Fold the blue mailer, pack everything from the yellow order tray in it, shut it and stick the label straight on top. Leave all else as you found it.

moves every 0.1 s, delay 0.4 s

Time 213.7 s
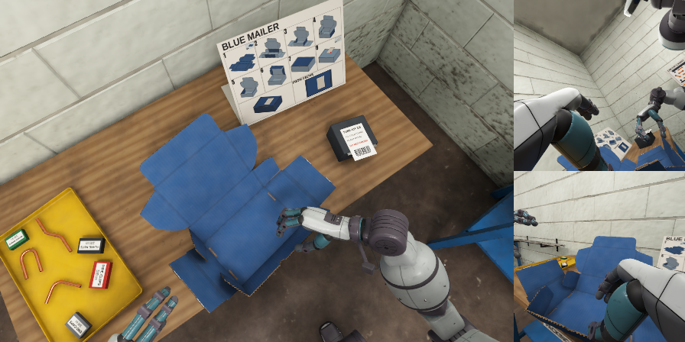C571 R524716272444579476432473568044t521527653i530589655m506593654e641744202 L448686230553553566467585459119t521514652i530371654m506370655e448700085

R502502496t500501500i500499500m500499500
Rt500497500i500502500m500497500
Rt500498500i500501500m500498500
hold
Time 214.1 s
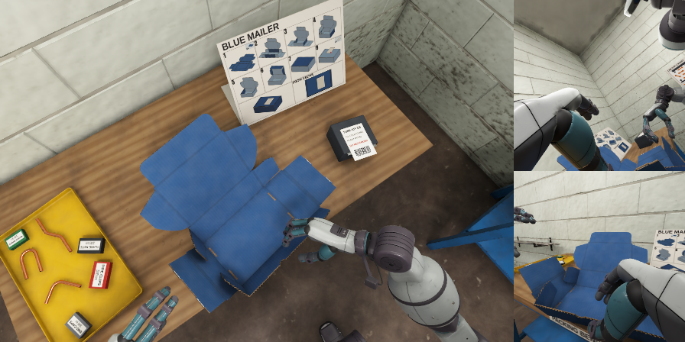C571 R528719267444579476434474570040t522528653i530587654m506591654e648742195 L448686230553553566467585459119t521514652i530371654m506370655e448700085

hold
L500500499
hold
hold
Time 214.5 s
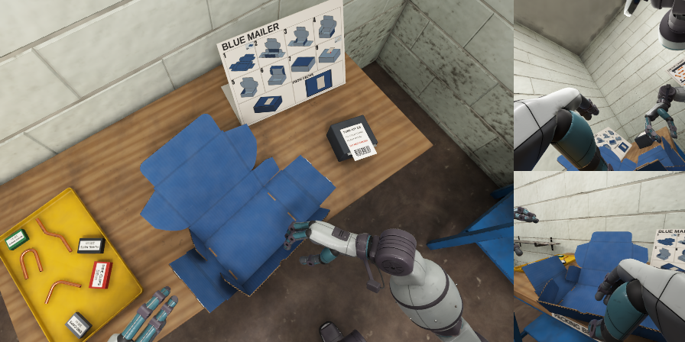C571 R528720266444579476434474570040t521528653i530588654m506588654e649742194 L448686231553553566467585459119t521514652i530371654m506370655e448700085

L500499500
hold
hold
R496507500
R491514501t500505500i500498500m500499500
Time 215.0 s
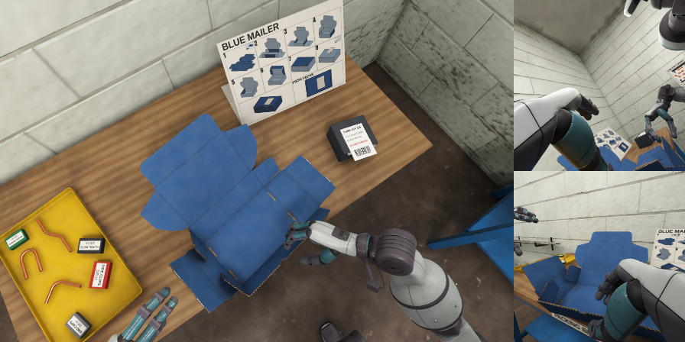C571 R528720266444579476434474570040t521528653i530588654m506588654e649742194 L448686230553553566467585459119t521514652i530371654m506370655e448700084

R489516501t500501500i500500501
R490515501m499500500e503499502
R491515501t500505499i500496499m500497499
R492515502t500501500i500497499m500499500
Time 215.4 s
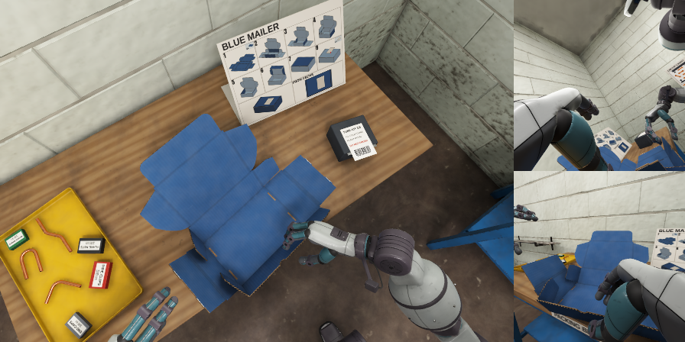C571 R527722266444579476434474570040t521528653i530588654m506588654e648742194 L448686230553553566467585459119t521514652i530371654m506370655e448700084

R494510501t500502500i500496499
Rt500506499i500494499m500498500
Rt500499500i500501500m500501500
Rt500505499i500499500m500498500
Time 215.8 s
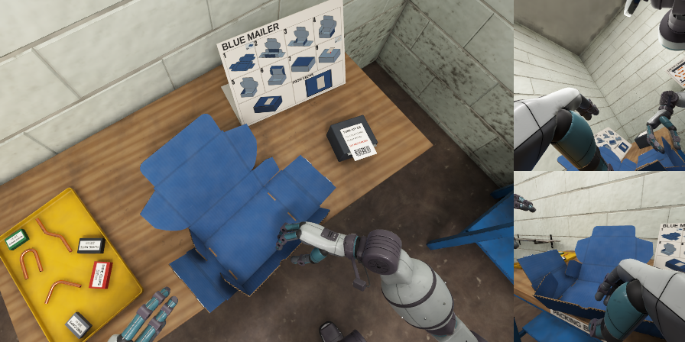C571 R522729266444579476434474570032t522532653i530585654m506586654e648742194 L448686230553553566467585459119t521514652i530371654m506370655e448700084

Rt500497501i500502501m500500501
Rt500502501i500498501m500496501
Ri500497501m500495500
Rt500504500i500496500m500494499
Rt500504500i500494500m500494500
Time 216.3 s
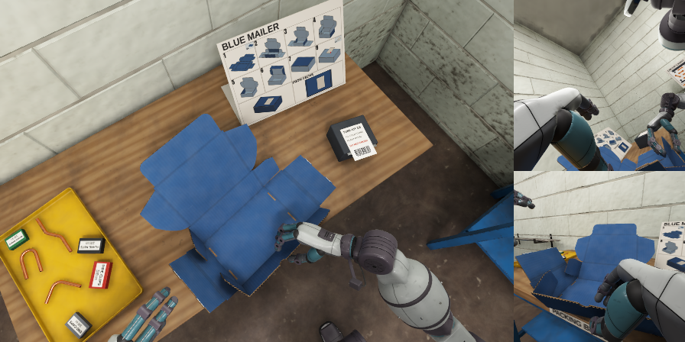C571 R522730266444579476434474570029t522535652i530583654m506585654e647742193 L448686230553553566467585459119t521514652i530371654m506370655e448700084

Rt500504500i500494500m500495500
Rt500504500i500495500m500495500
Rt500504500i500494500m500495500
Rt500504500i500494500m500495500
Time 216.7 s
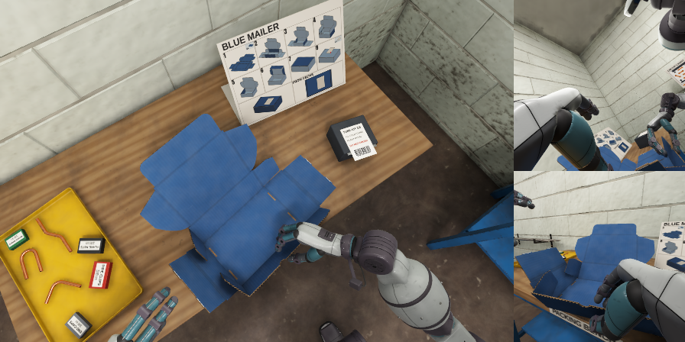C571 R522730266444579476434474570021t522537653i530579655m506579654e647742193 L448686230553553566467585459119t521514652i530371654m506370655e448700084

Rt500504500i500494500m500495500
Rt500504500i500494500m500495500
Rt499504500i500494500m500495500
Rt499505500m500495500
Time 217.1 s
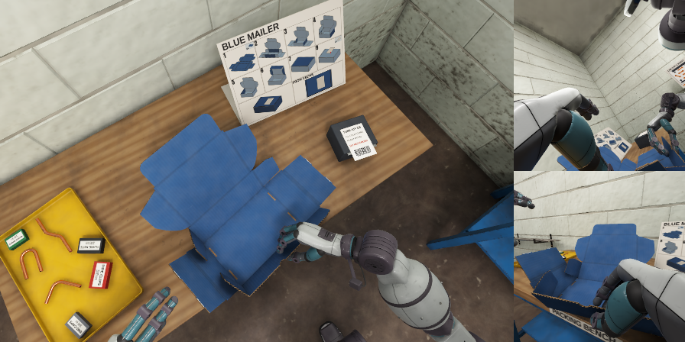C571 R522730266444579476434474570010t522542653i530572655m506573655e647742193 L448686230553553566467585459119t521514652i530371654m506370655e448700084

Rt500505498i500495498m500498499
Rt502516494i500489495m500495497
Rt503527489i499483492m501492495
Rt504529488i499482491m501491495
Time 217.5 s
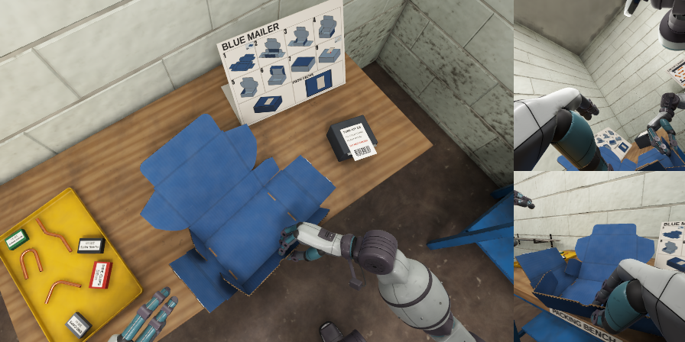C571 R522730266444579476434474570001t521545654i530566655m506568655e647742193 L448686230553553566467585459119t521514652i530371654m506370655e448700084

Ri499481491m501490495
hold
B501500500
B503503499
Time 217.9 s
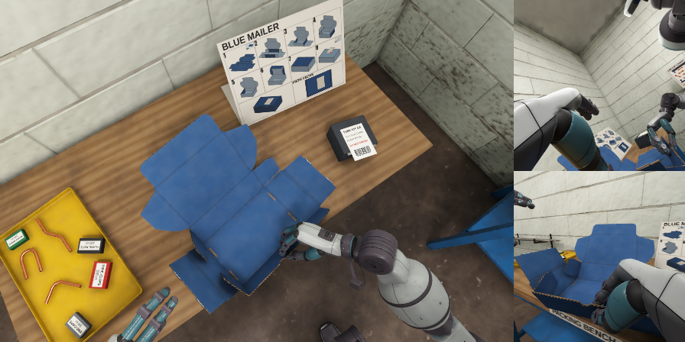C571 R522730266444579476434474570000t522547653i530564654m506567654e647742193 L448686230553553566467585459119t521514652i530371654m506370655e448700084

R500500500 B506508497
B509513495
B512517494
B515520493
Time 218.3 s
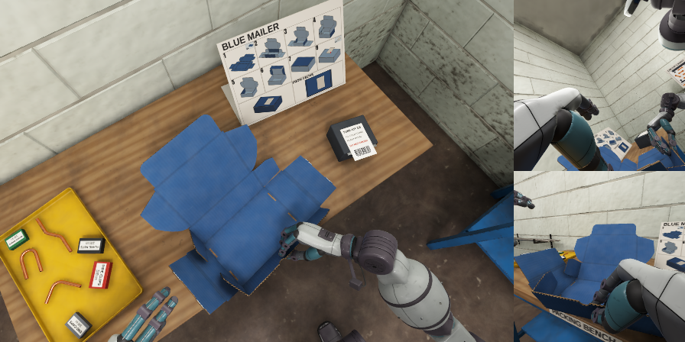C571 R522730267444579476434474570000t523547653i533564654m506567654e647742193 L448686230553553566467585459119t521514652i530371654m506370655e448700084

B518524492
B520527491
B522530490
B524533489
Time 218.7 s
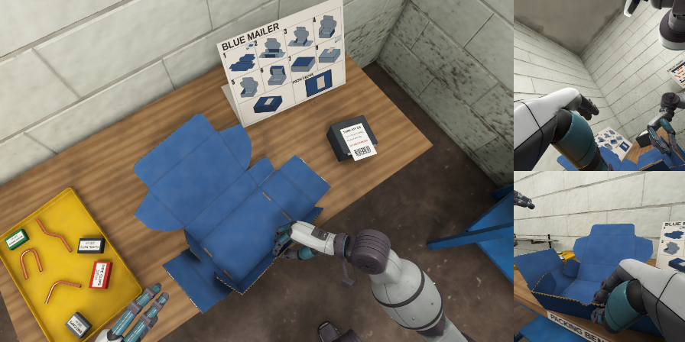C571 R515730268443579477435474571000t523547653i533564654m506567654e639742192 L441686233554553565466585459119t521514652i530371654m506370655e437700087

B526535488
B527536488
B528537487
B528538487
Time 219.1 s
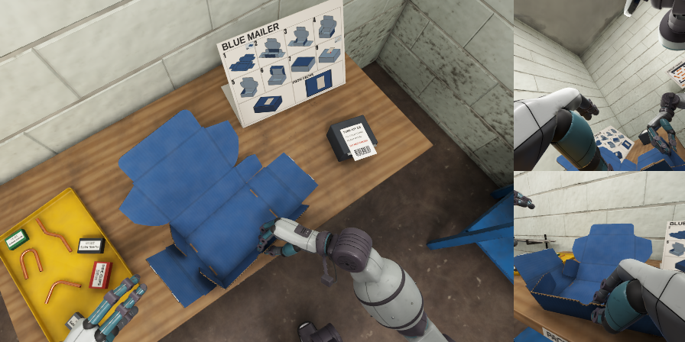C571 R504730270443579479437474573000t523547653i533564654m506567654e629742192 L429686237556553564465585460119t521514652i530371654m506370655e425700091

B528538487
B528537487
B527536487
B526535488
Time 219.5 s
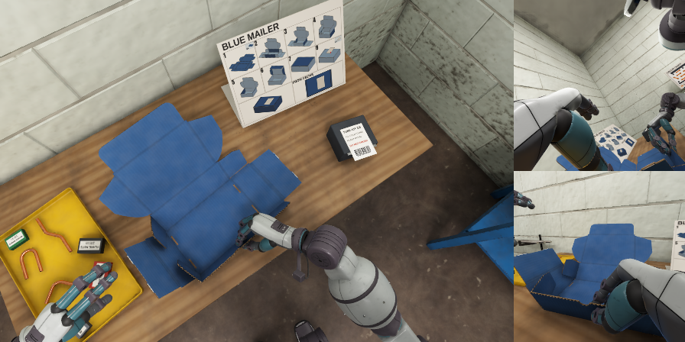C571 R487730275442579481440474576000t523547653i533564654m506567654e606742191 L411686245559553561463585462119t521514652i530371654m506370655e397700100

B524533489
Rt504528488i496481491 B522530490
B520527491
B518524492
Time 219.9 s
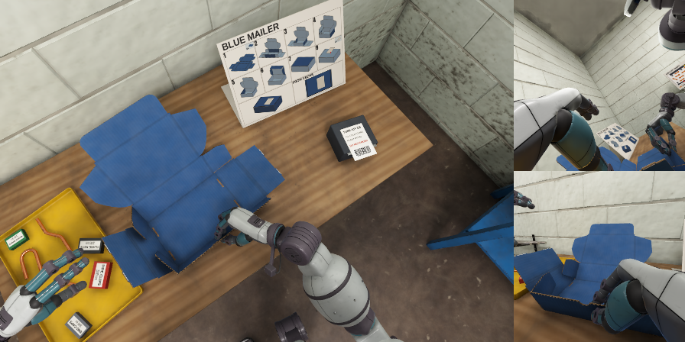C571 R473730279441579483443474578000t523548653i533564654m506567654e592742191 L396686252561553559462585463119t521514652i530371654m506370655e381700106

B516521493
B513517494
B509513495
B506509497
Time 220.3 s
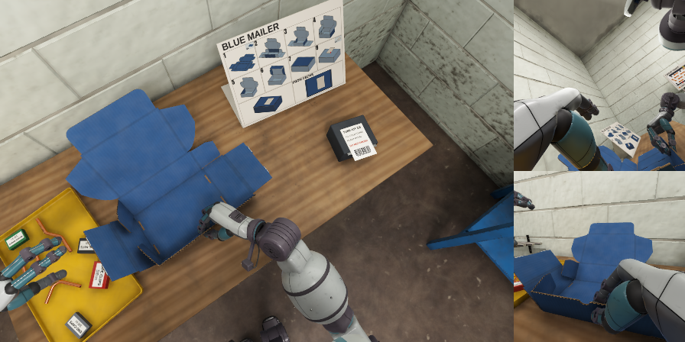C571 R462730283441579485445474579000t523548652i532564654m506566654e577742192 L383686258563553557461585464119t521514652i530371654m506370655e363700113

hold
hold
hold
hold
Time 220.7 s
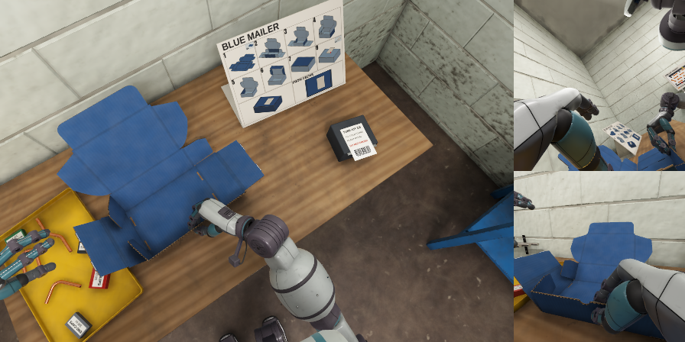C571 R455730286440579486446474580000t523548652i532564654m506566654e567742193 L376686262564553556461585465119t521514652i530371654m506370655e352700118

hold
R499500500
Re511497507
Re526493517
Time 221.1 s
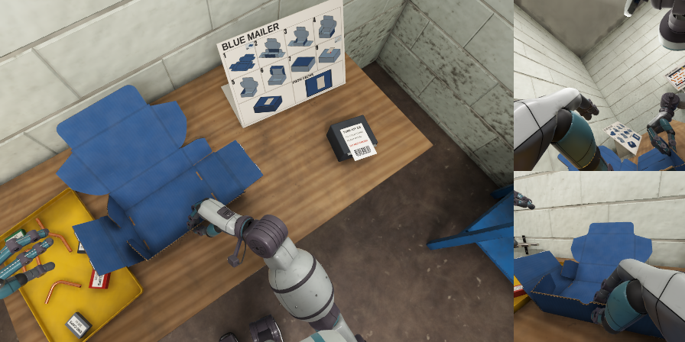C571 R455730286440579486446474580000t523548652i532564654m506566654e567742193 L377686262563553556461585465119t521514652i530371654m506370655e351700118

Re534490524
Re535488526
Re534486526
Re532485526
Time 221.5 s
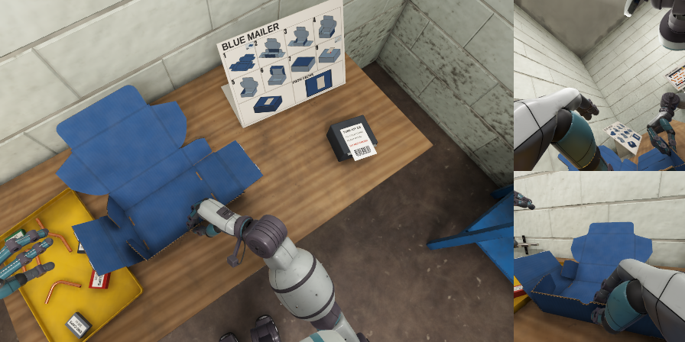C571 R454730285440579486446474580000t523548652i532564654m506566654e572741196 L376686262563553556461585465119t521514652i530371654m506370655e351700118

Re530485527
Re528484527
Re526483527
Re525482527
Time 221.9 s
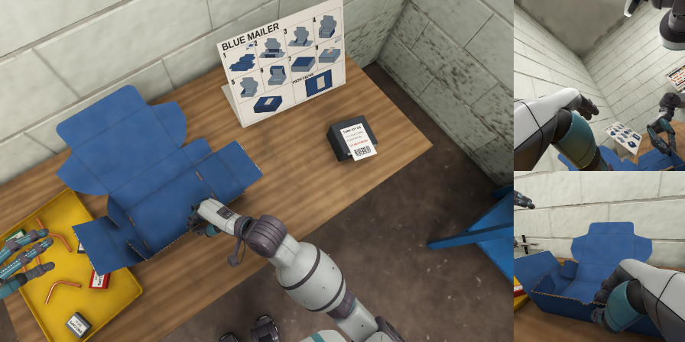C571 R455730286441579486446474580000t523548652i532564654m506566654e583737204 L376686262563553556461585465119t521514652i530371654m506370655e351700118

Re523481527
Re521480527
Re519480526
Re518480526
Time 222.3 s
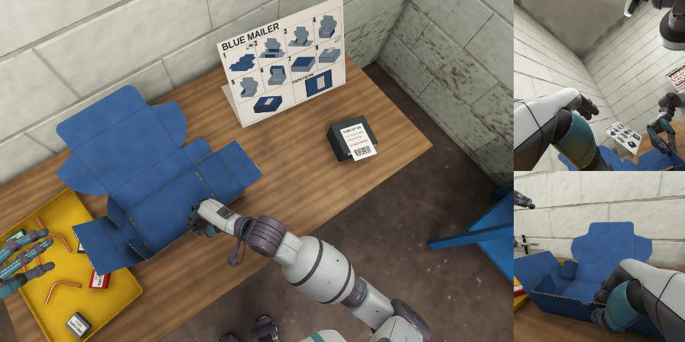C571 R455730286440579486446474580000t523548652i532564654m506566654e597728219 L376686262563553556461585465119t521514652i530371654m506370655e351700118

Re513484521
hold
hold
R499500501
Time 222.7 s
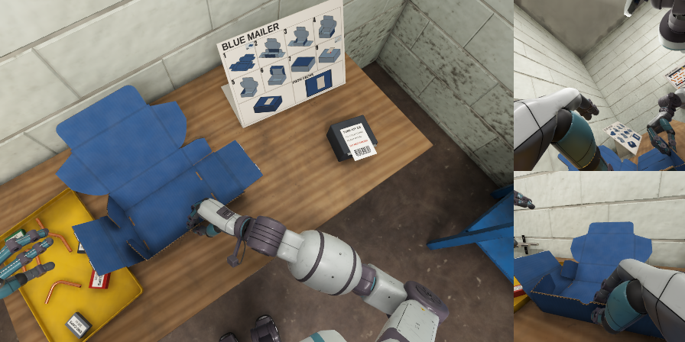C571 R455730286440579486446474580000t523548652i532564654m506566654e604722227 L376686262563553556461585465119t521514652i530371654m506370655e351700118

R494500510
R488501519499501499500
R485501524498501499500
R484500525498501499500
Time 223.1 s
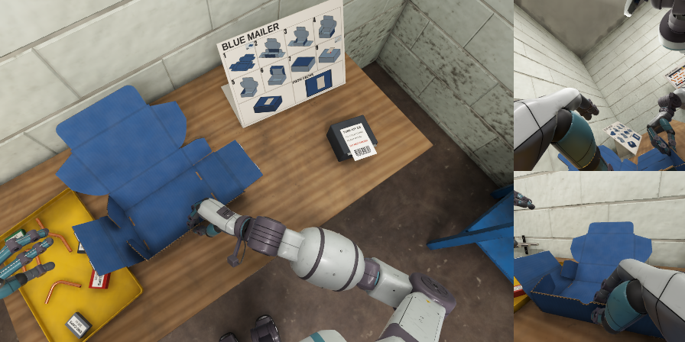C571 R455730286440579486446474580000t523548652i532564654m506566654e607718233 L376686262563553556461585465119t521514652i530371654m506370655e351700118

R484500525499501499500
R485500524499502499500
R485500523499502499500
R485500523499501499500
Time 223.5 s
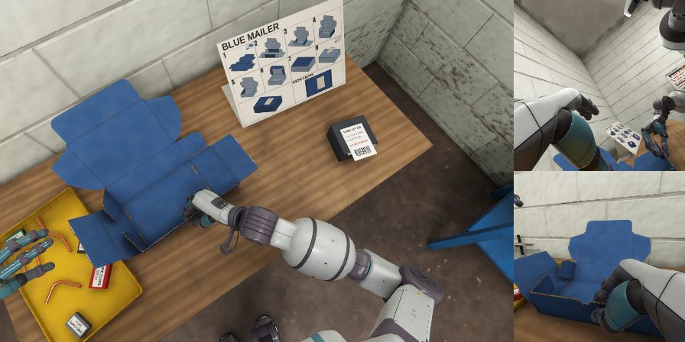C571 R450729293441579485447476581000t523548652i532564654m506566654e602720238 L376686262563553556461585465119t521514652i530371654m506370655e351700118

R485500524499501499500
R484500524498501499500
R484500524498501498500
R485500524
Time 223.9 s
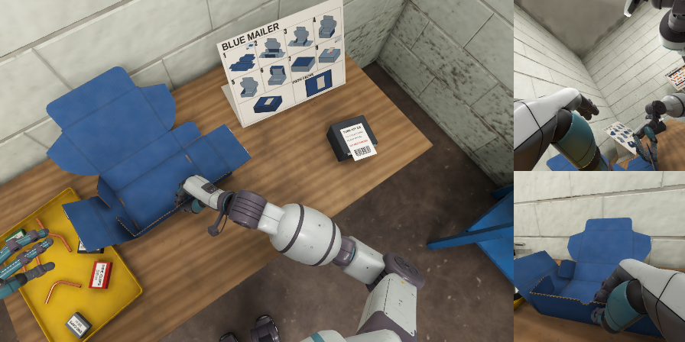C571 R443729303442580484448478583000t523548652i532564654m506566654e592723246 L376686262563553556461585465119t521514652i530371654m506370655e351700118

R486501524499501499500t505528488i497479491e482498519
R485501524498501499500
R484501524498500498500
R484501524498500498500
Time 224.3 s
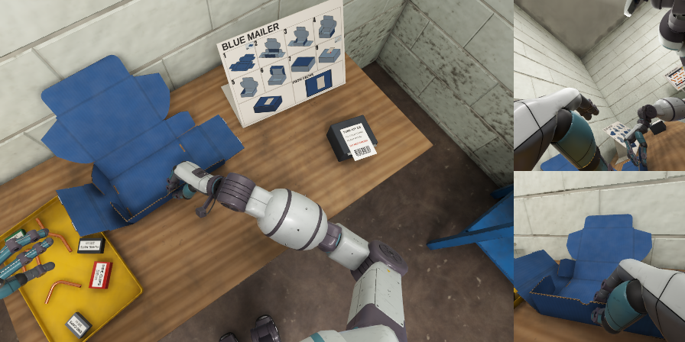C571 R436729315444581483448482584000t523548652i532564654m506566654e581723256 L376686262563553556461585465119t521514652i530371654m506370655e351700118

R485501525
R485501523499500499500
R490501514
hold
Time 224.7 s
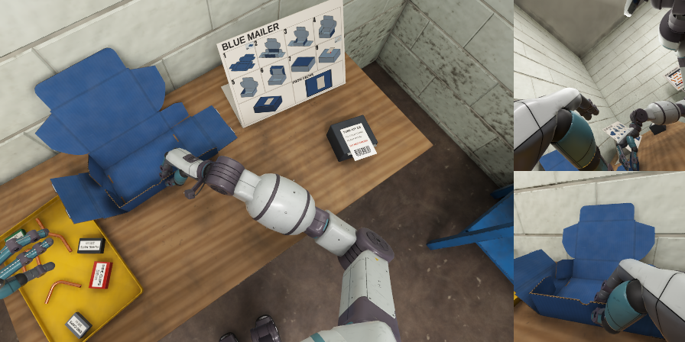C571 R429729325445581480448486584000t523548653i530564655m506566654e572722265 L376686262563553556461585465119t521514652i530371654m506370655e351700118

R500501500500501500500
hold
hold
R498501504 L490506509499499501500t500496501i500504501m500501500
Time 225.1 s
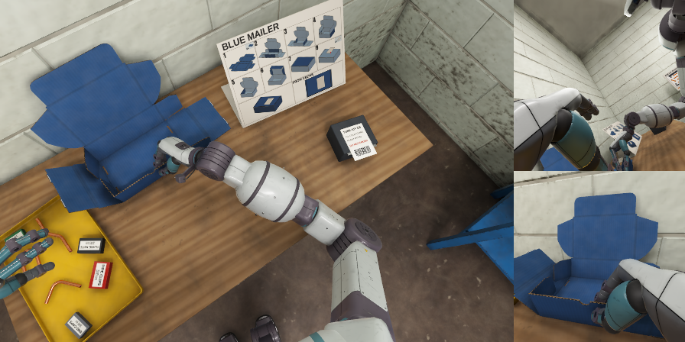C571 R425729332446581479448488584000t523548653i530564655m506566654e567721270 L376686262563553556461585465119t521514652i530371654m506370655e351700118

R496501508 L480511517499498501500t500494502i500506501m500505500
R494501510501501500500 L475513521499497501500t500492502i500507501e493501518
R494501510 L475513521498497501500t500493501i500505500m500505500
R495501509 L475512520498497502500t500492500i500504500m500506500
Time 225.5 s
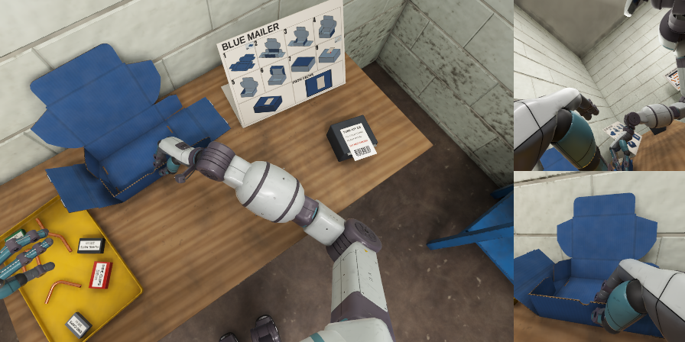C571 R425729332446581479448488585000t523548653i530564655m506566654e567721270 L376686262563553556460585465119t521514652i530371654m506370655e351700118

R495501508500501500500 L476512521498496502500t500498499i500505500m500509500
R495501508 L476512522498496502500t500496499i500507500m500511500e494499519
R495501509501501500500 L476512522499497502500t500497500i500505500m500511500
R494501509501501500500 L478514524499497502500t499493500i500506500m500511500
